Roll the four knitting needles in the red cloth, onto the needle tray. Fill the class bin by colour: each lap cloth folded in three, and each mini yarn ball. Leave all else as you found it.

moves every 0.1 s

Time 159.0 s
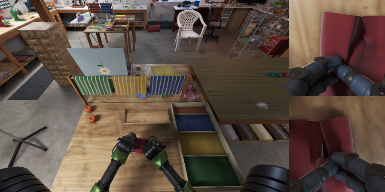C548 R511713313500600499483499401000t500493646i512502647m488502647e564660231 L477712319501600499516501599000t500506646i512497647m488497647e435659225 E500548

R499495499t500474501i500532501m500536501 L500496499t500533500i500468500m500468500
R499494499t500471500i500535500m500531500 L500494499t500530500i500465500m500465500
R499493499t500477499 L499493498500500501500t500523499
R501493499i500514498m500514498 L498493499m500487499
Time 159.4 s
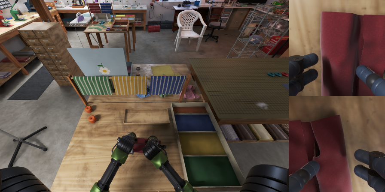C548 R511711313500600499483499401052t500465646i512535648m488532648e564660231 L477711319500600499516501599056t500537646i512464647m488464648e435659225 E500548

R505493498500502500500 L492493500500498500500
R512495497500504500500 L485495501500496500500
R517497495500506499500 L479497501501494500500
R520499495501506499500 L476499501501493500500
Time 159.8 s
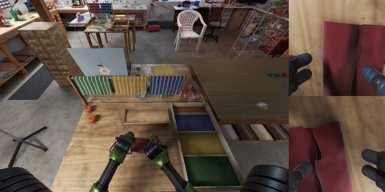C548 R514709312500600499480498402065t500458646i512541647m488541647e565660229 L473709319500600499513501599066t500542646i512459647m488459647e435659224 E500548

R521500494501506499500 L475499502501493500500
R521500495501506500500 L475499503501493500500
R519500495501506500500 L477499503501494500500
R516499496501505500500 L481500502501495501500
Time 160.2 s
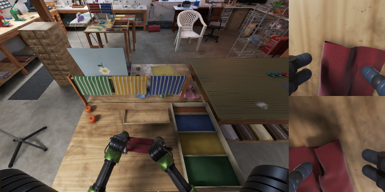C548 R521709311500600499473499404066t500458646i512541646m488541647e567659225 L465709320501600500505500600066t500542646i512459647m488459647e436659221 E500548

R510499497 L488500501
R506500498 L494500500
R502500499
L499500499500500500500
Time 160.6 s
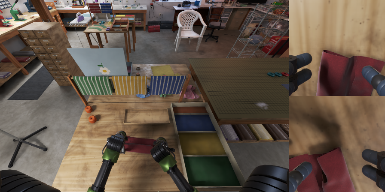C548 R523709310500600500470500404066t500458646i512541646m488541647e568658223 L462709321500600500502500600066t500542646i512459647m488459647e437659220 E500548

hold
hold
R500501500500498500500t500506500i500494500m500494500 L501501499t500495500i500505500m500505500
R500503501500495500500t500501500i500499500m500499500 L501503499500501500500
R501506503499490500500t500508499i500494500m500494500 L501506499499502500500i500505500m500505500
